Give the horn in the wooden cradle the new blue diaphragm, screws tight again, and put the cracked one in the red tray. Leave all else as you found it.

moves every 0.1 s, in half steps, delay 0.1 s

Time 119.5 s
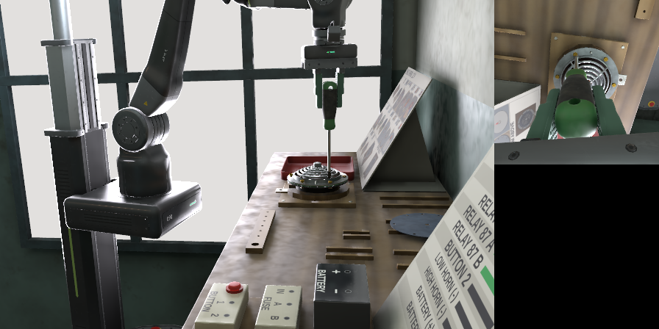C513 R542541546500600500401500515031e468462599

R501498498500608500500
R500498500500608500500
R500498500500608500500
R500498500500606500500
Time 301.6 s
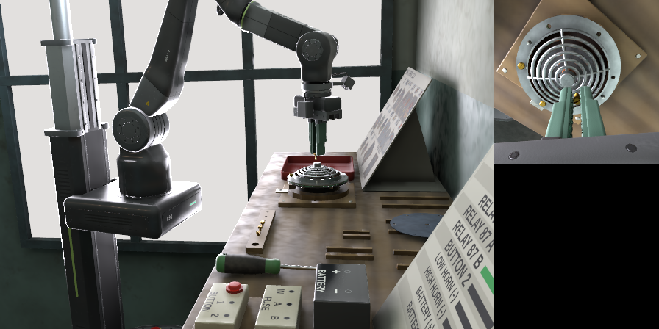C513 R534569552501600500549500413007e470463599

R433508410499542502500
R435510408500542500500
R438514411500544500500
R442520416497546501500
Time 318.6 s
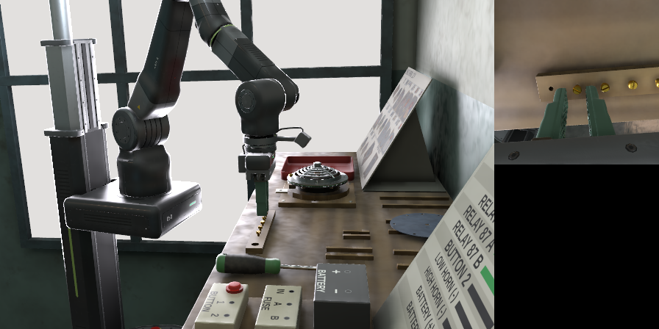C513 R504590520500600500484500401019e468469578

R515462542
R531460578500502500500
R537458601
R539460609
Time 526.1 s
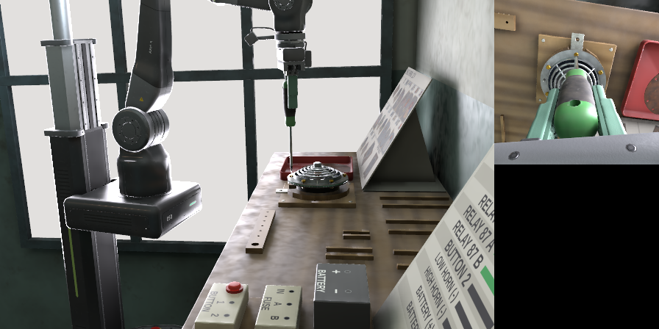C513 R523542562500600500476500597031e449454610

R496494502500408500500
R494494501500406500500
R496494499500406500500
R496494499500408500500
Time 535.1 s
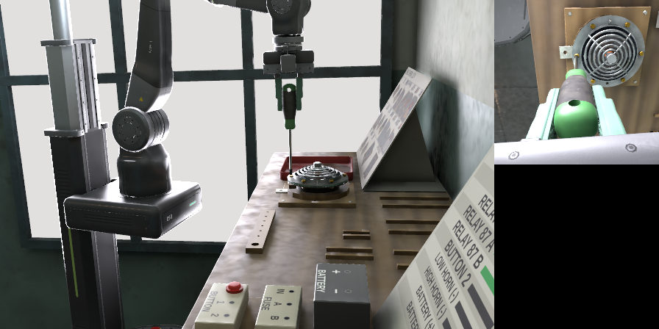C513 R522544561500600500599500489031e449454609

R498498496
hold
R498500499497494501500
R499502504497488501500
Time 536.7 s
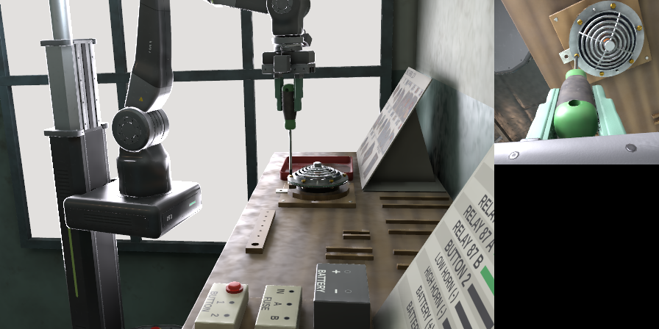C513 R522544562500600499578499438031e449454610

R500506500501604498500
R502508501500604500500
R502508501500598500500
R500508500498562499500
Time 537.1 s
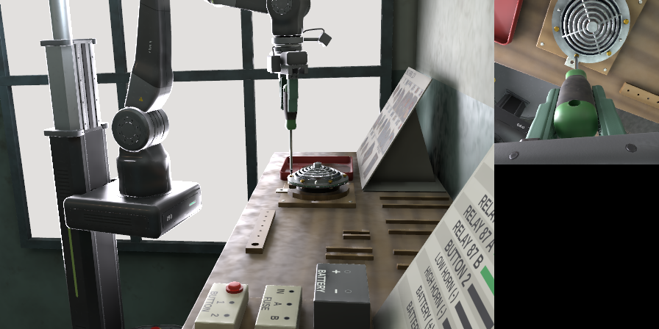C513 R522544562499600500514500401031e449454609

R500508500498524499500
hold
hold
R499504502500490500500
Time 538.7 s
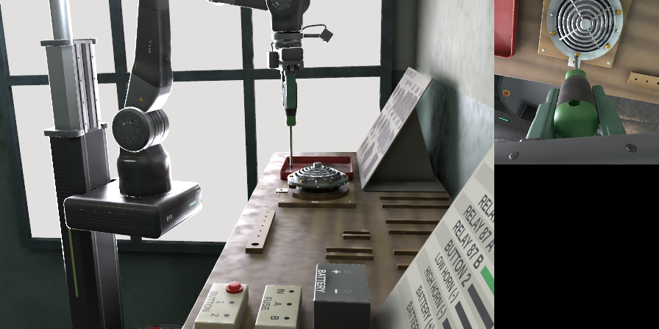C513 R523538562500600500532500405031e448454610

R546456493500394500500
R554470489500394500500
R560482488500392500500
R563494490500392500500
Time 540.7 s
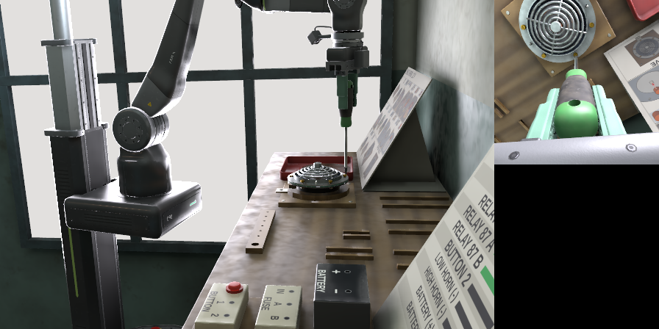C513 R553543556501600500573499568031e474464601

R494502498501610503500
R493502500502608501500
R492502502500608500500
R493502503502608501500
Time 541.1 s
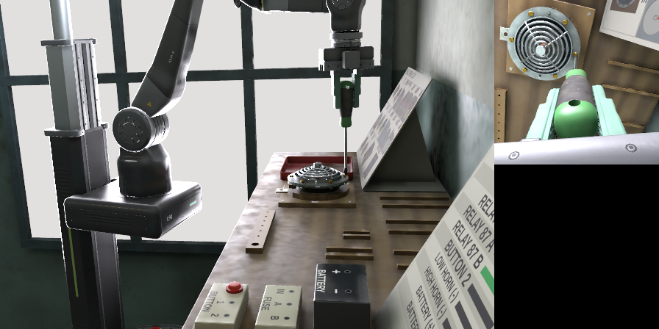C513 R552543555501600500600499493031e474464601

R495502504502608501500
R495502504502608501500
R494502505500608500500
R494502505501608498500
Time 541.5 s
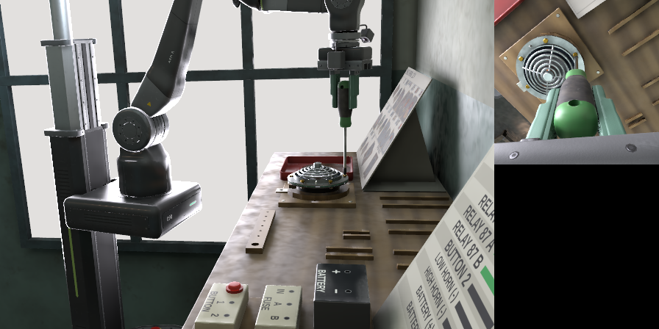C513 R552543556500600499562499421031e474464602

R497502505501608498500
R498502506503608499500
R499500504501608498500
R501500506501608498500
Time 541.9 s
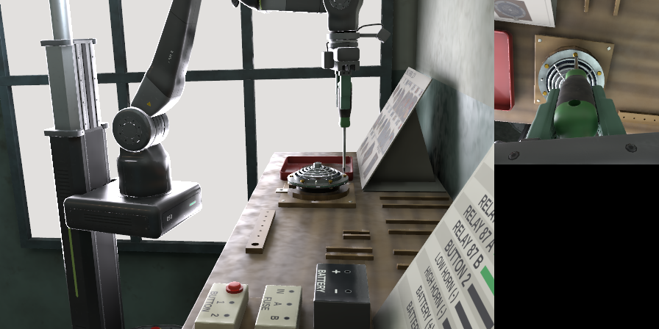C513 R551543557500600499484499401031e473464602

R501502506501608498500
R501502506501608498500
R502502504499608497500
R505502503499608497500
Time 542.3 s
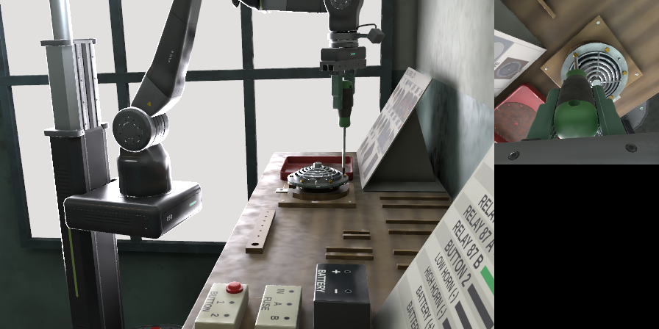C513 R552543557499600500416499446031e473464602

R504502501499608497500
R504502501499606497500
R503502499498606499500
R504502498498608499500
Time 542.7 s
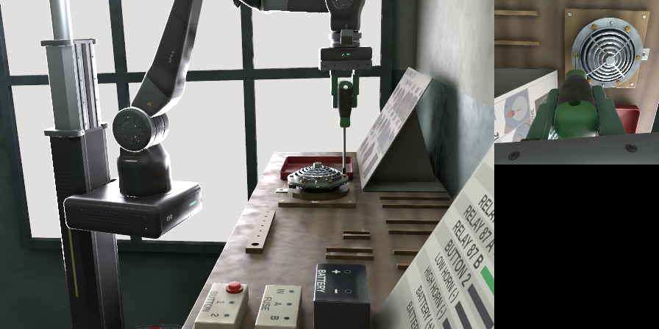C513 R553543558499600500403499525031e474464602

R502502497498608499500
R502502497498608499500
R499502497498608499500
R498502496498608499500
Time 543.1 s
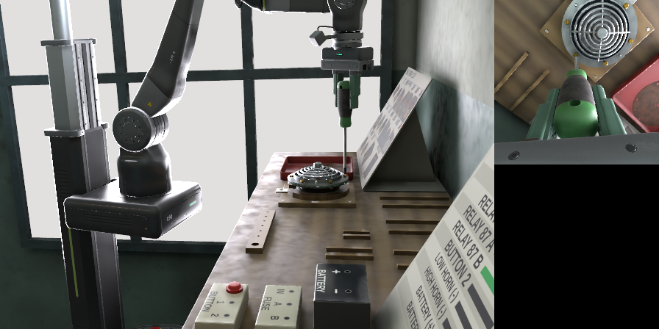C513 R554543557499600501453499588031e475465602

R498500496498600499500
R498494496497562501500
R498486499499512502500
R498486503500456500500
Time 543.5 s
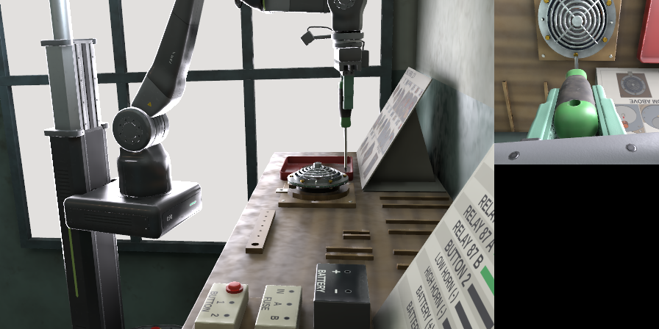C513 R554542556500600500509500600031e475465602

R497492505500414500500
R497496505500396500500
R497498505500392500500
R495498504500392500500
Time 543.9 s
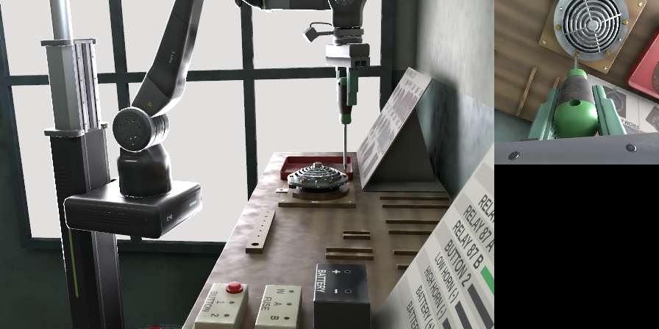C513 R554541557500600500447500585031e474464602

R493498503500394500500
R494498501500394500500
R494498501500392500500
R494498501500392500500
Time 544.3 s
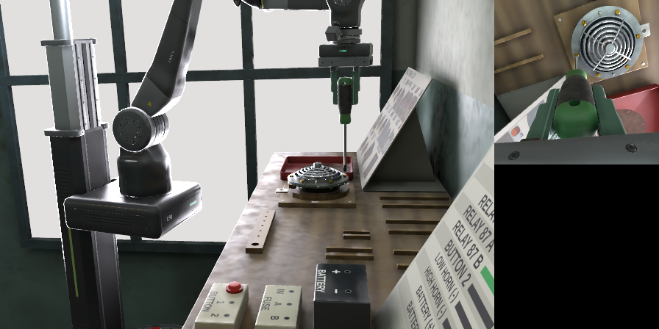C513 R553541557500600500402500518031e473464602

R494496501500394500500
R494498501500394500500
R494498501500392500500
R494498498499392502500
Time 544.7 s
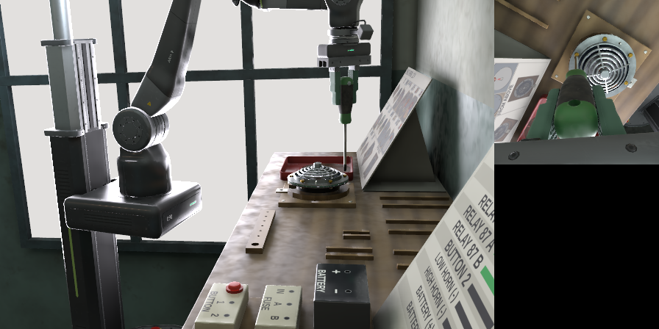C513 R552541557500600500420500440031e473464602

R495498497499392502500
R496498495500392500500
R496498495500392500500
R498498496500392500500
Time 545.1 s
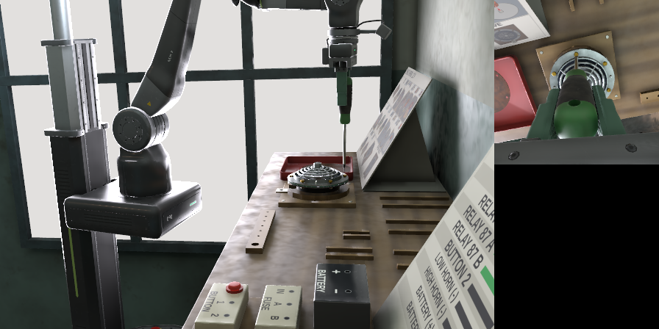C513 R551541557500600500490500400031e473464602

R499500497500394500500
R499500497500394500500
R499498497500392500500
R501498498500392500500
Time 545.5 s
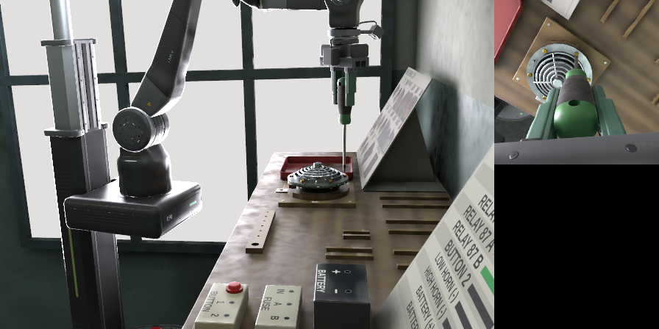C513 R551541556500600500566500425031e473464602

R501498498498392499500
R503498499498392499500
R503498502500392500500
R503498502500392500500
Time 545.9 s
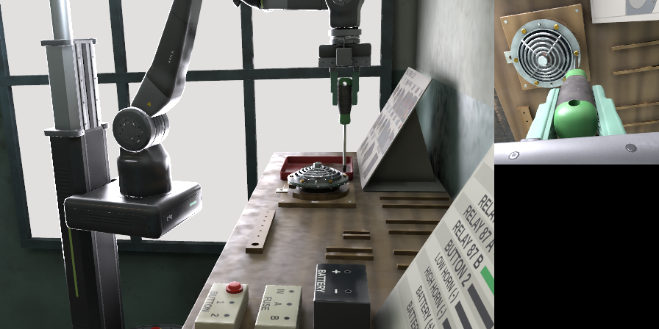C513 R552541555500600500600500499031e474464601

R501498503500394500500
R501496503500394500500
R502498504500400500500
R501508503500438500500
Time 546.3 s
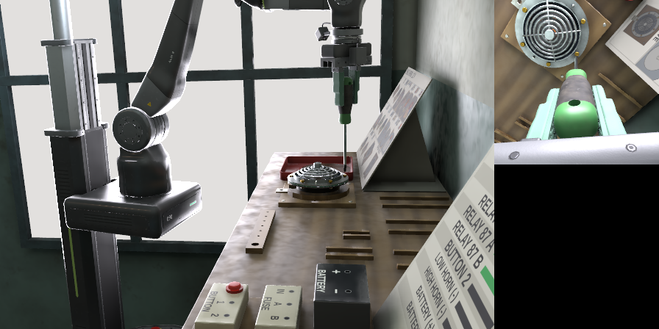C513 R553541555500600500569500572031e475465601

R499514502500486500500
R497510498500542500500
R497502498501586498500
R494502498500606500500
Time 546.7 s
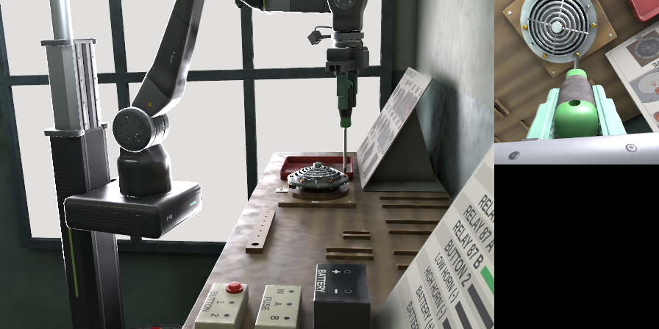C513 R553543555500600500573500568031e475465601

R494502498500608500500
R493502500500608500500
R494502501500608500500
R493502503500608500500
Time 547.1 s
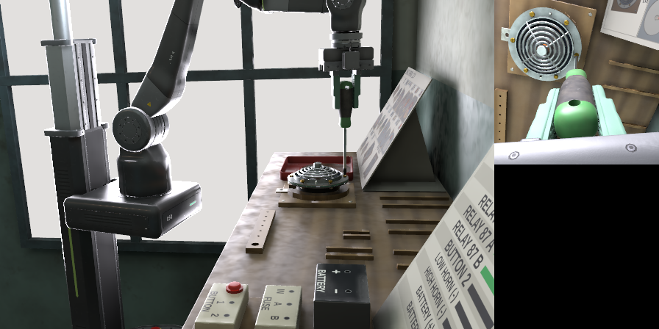C513 R552543555500600500600500492031e474465601

R493502503500600500500
R496502502500562500500
hold
hold
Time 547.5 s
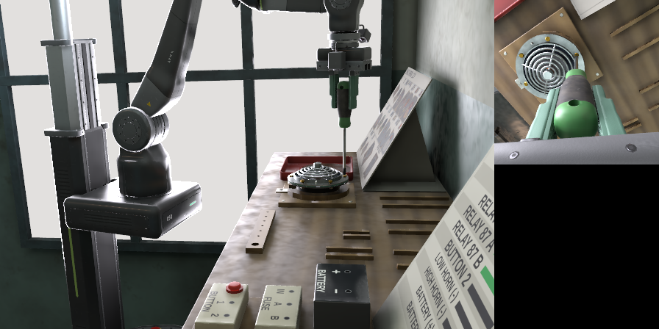C513 R552543556500600500579500438031e474464601

R497502501500500500500
R497502501500508500500
R496502502498546499500
R497502505500586500500
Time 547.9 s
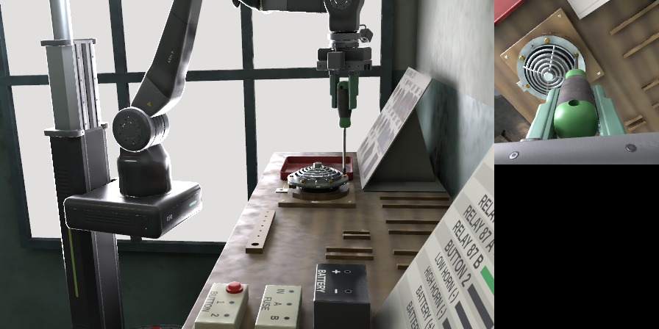C513 R552543556500600500574500432031e473464601

R497502505500604500500
R497502505500608500500
R497502505500608500500
R499502504500608500500
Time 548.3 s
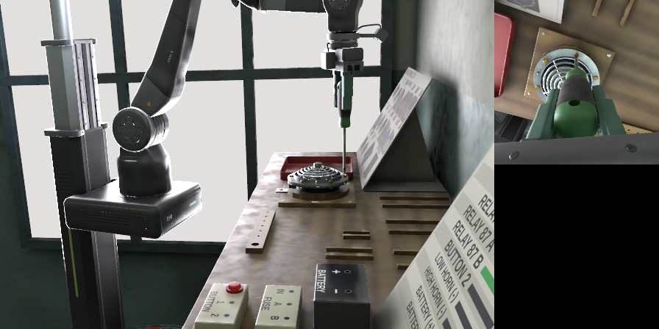C513 R551543557501600500504500400031e473464602

R499502504500608500500
R501502503500608500500
R501502503500608500500
R502502504500608500500
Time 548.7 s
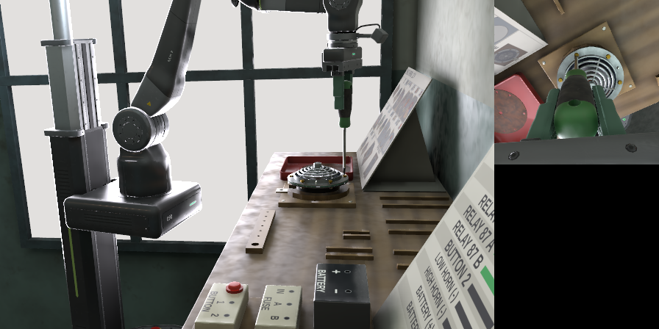C513 R552543557500600500429500430031e473464602

R502502501500608500500
R502502501500608500500
R502502501500608500500
R503502499500608500500
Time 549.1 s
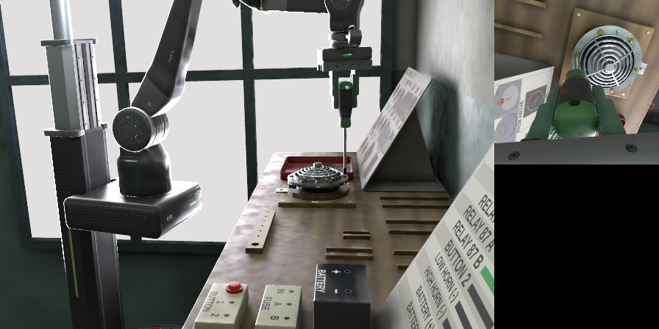C513 R553543557500600500400500505031e474464602

R501502498500608500500
R501502498500608500500
R499502497500608500500
R499502497500608500500
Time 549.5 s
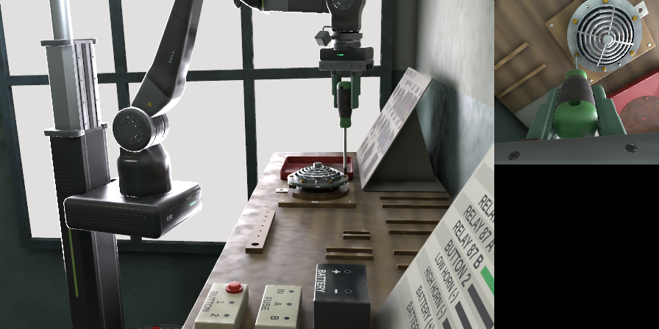C513 R553543557500600500436500577031e475465602

R499502497500608500500
R499502497499600502500
R498502499499562502500
hold
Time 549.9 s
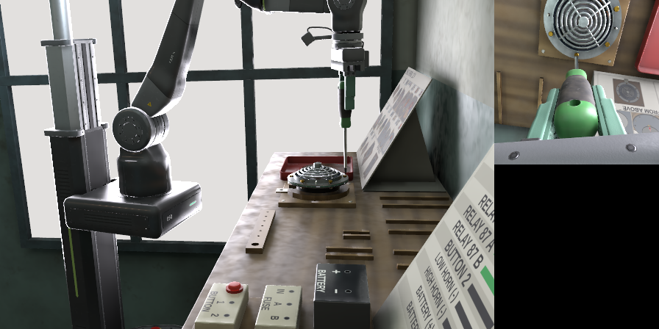C513 R554543556500600500506500600031e475465601

hold
R497502501500500500500
R497500501
R497494501
R497488501500492500500
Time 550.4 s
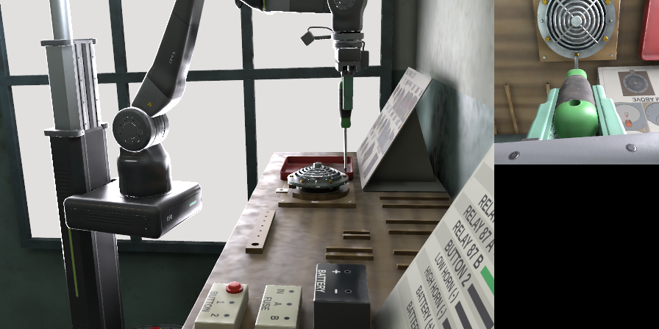C513 R554543556500600500510500599031e475465601

R498486503500454500500
R497490505500414500500
R497494505500396500500
R497496505500392500500
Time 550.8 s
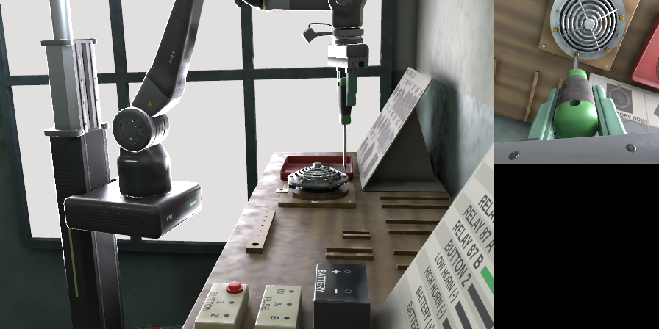C513 R553541557500600500457500590031e474464602

R497496505500392500500
R495496504500394500500
R493496503500394500500
R494498501500392500500
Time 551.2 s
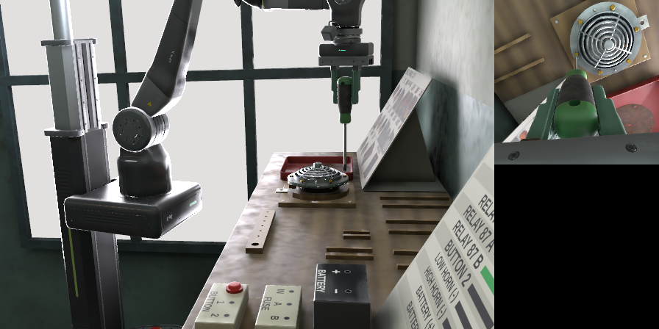C513 R553541557500600500404500529031e474464602

R494498501500392500500
R494496501500392500500
R493494500500392500500
R494494498500392500500
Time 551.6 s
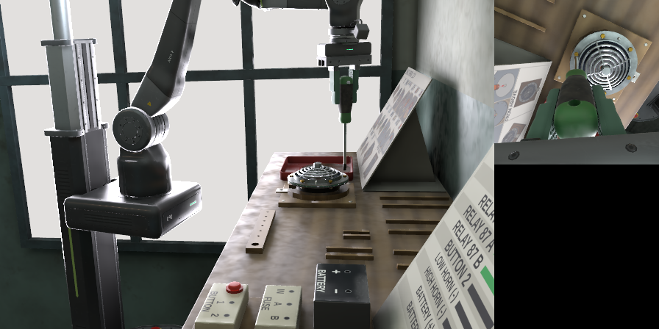C513 R552540557500600500414500449031e473463602

R497496498500394500500
R497496498500394500500
R497496498500392500500
R498496496500392500500
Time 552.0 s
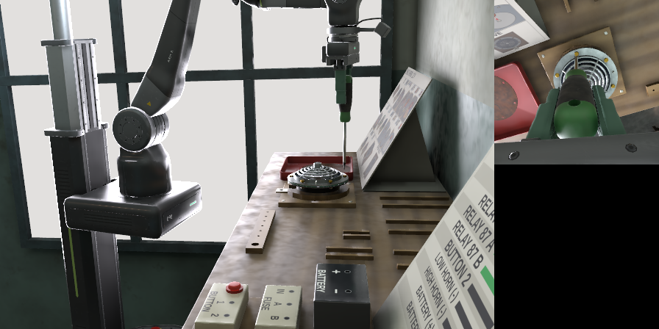C513 R552540557500600500479500402031e473463602

R498496496500392500500
R498498496498392499500
R499498497498392499500
R501496498500394500500
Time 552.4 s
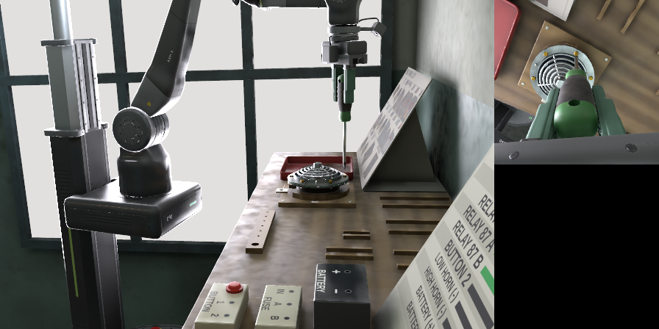C513 R552539556500600500558500419031e473464602

R502496497500394500500
R501498498500392500500
R502496501500392500500
R501496503498392499500
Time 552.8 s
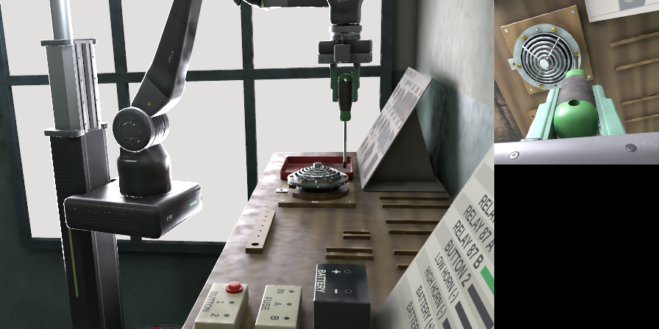C513 R552539555500600500599500488031e474464601

R499496504498392499500
R498496506500392500500
R498496506500392500500
R498498503500400500500
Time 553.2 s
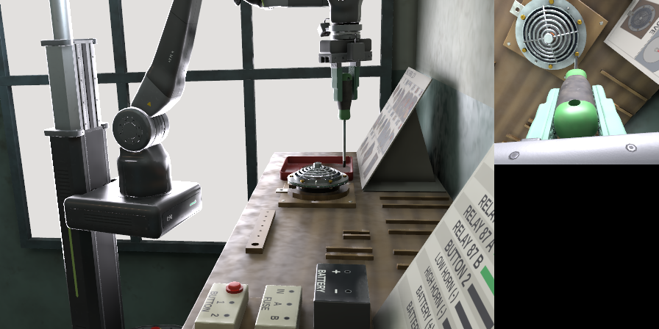C513 R552539556500600500576500565031e473464602

R498498503500440500500
R499498502500480500500
hold
R497498501
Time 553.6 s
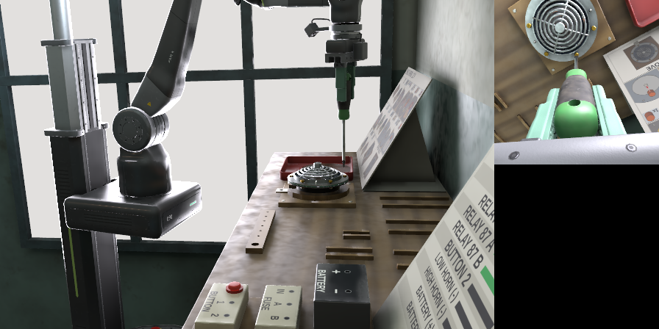C513 R552539556500600500555500583031e473464602

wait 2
R501510498
R502520497500498500500
R501522498
R498516499500508500500
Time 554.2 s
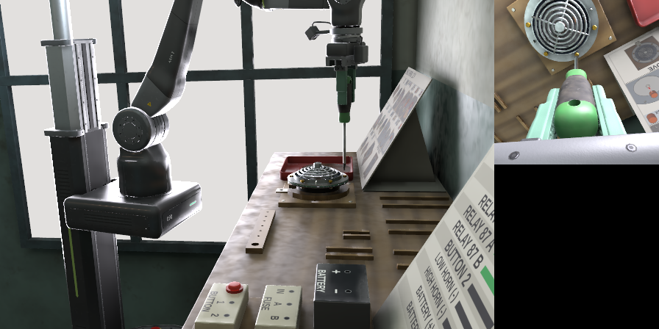C513 R553542556500600500555500584031e475465601

R496508499500546500500
R496502499500586500500
R494502498500604500500
R494500498500608500500
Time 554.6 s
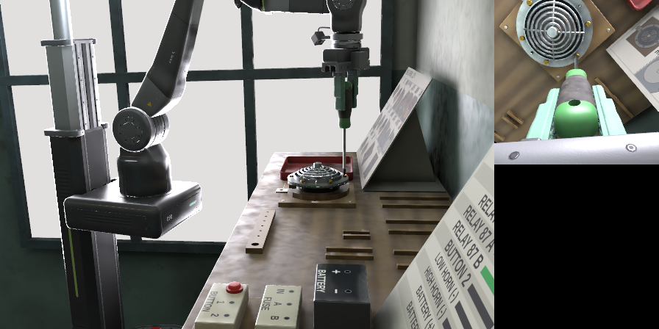C513 R553544556500600500586500552031e475465601

R496498499500608500500
R496498499498606499500
R494498501497606501500
R494498501497608501500
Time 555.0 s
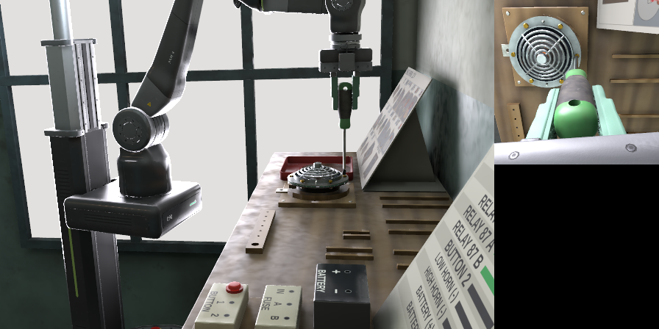C513 R552544556500600501596500472031e474464601

R496500502500608500500
R496500502500608500500
R495500504499608502500
R497500505499608502500
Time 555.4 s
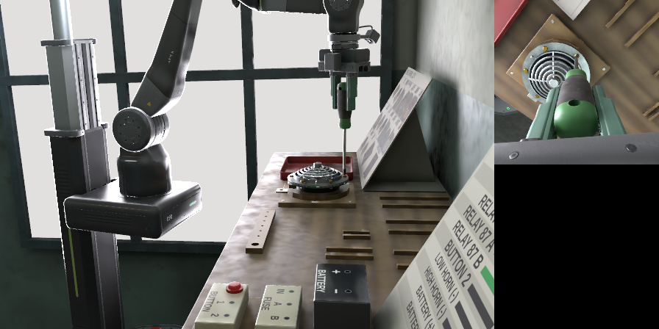C513 R552544556501600501544500410031e473464602

R497500505499608502500
R498500503499608502500
R498500503500608500500
R498500503500606500500
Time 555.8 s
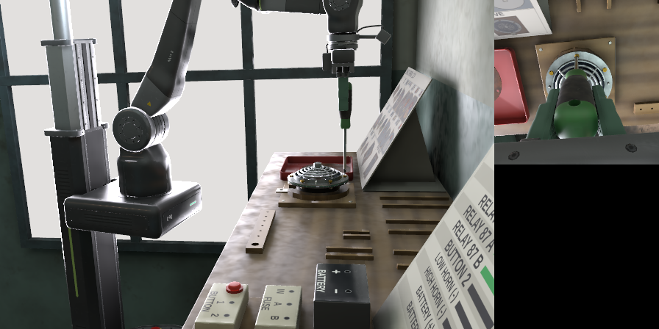C513 R552544557501600500463500407031e473464602

R498500503499606502500
R501500503501608503500
R501500503502608501500
R501500503502608501500
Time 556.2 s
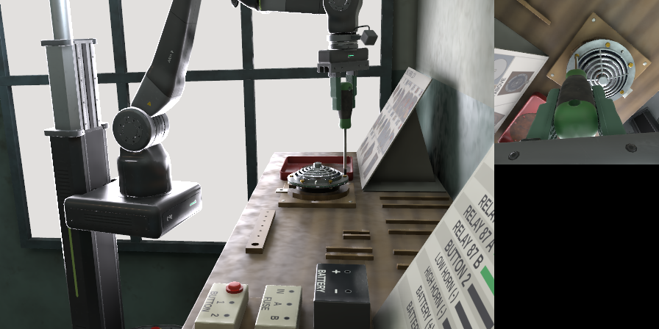C513 R552544557501600500407500464031e473464602

R501500503502608501500
R502500501502608501500
R500500500502608501500
R500498500502606501500
